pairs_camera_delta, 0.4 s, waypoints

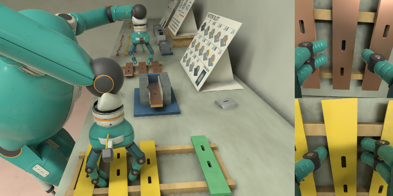R -67 174 522, 5 90 43, -99 9 -7, 49, tips 0 -33 146, 12 32 147, -12 33 146. L -27 -188 1189, 5 90 42, -100 6 -2, 49, tips 0 34 145, 12 -32 147, -12 -32 147. Base. Camera 401, -5 -90 -43

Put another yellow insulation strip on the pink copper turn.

R: grip=-12 thumb thumb_x=+0 thumb_y=+7 thumb_z=+0 index index_x=+0 index_y=-7 index_z=+0 middle middle_x=+0 middle_y=-7 middle_z=+0 | L: grip=+1 thumb thumb_x=+0 thumb_y=+1 thumb_z=+0 index index_x=+0 index_y=+0 index_z=+0 middle middle_x=+0 middle_y=+0 middle_z=+0 | base forward=+0 left=+0 turn_left=+0.0
